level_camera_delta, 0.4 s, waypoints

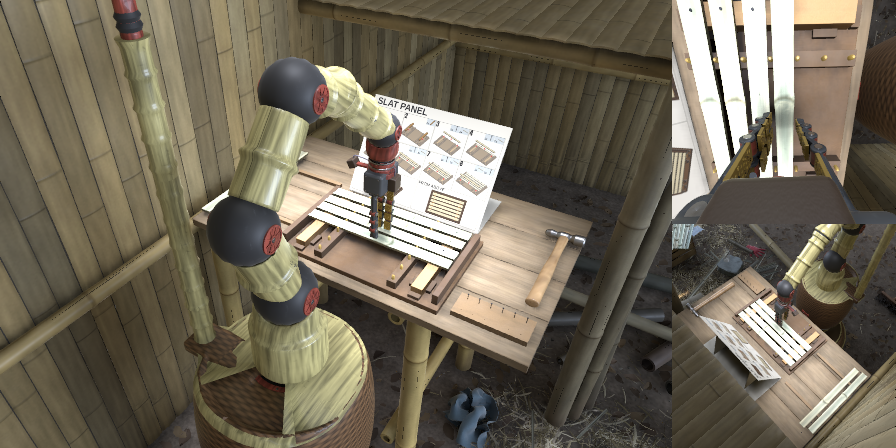R 98 847 1099, 0 100 0, -53 0 -85, 37. Base. Camera 1713, -1 61 80, 100 2 0

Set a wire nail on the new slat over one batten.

R560492453509451500474 B500500500
